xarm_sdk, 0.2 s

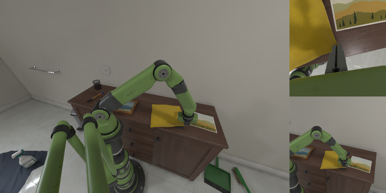R 496 -117 41, 30 14 -94, 71 -69 13, 2. Camera 38 -400 604, 35 74 -57, 90 -43 0
arm.set_servo_cartesian([495.9, -116.8, 40.7, 172.3, -17.9, 48.4])
arm.set_gripper_position(16)

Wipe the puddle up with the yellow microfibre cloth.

arm.set_servo_cartesian([502.3, -126.5, 23.7, 172.0, -17.9, 48.4])
arm.set_gripper_position(6)
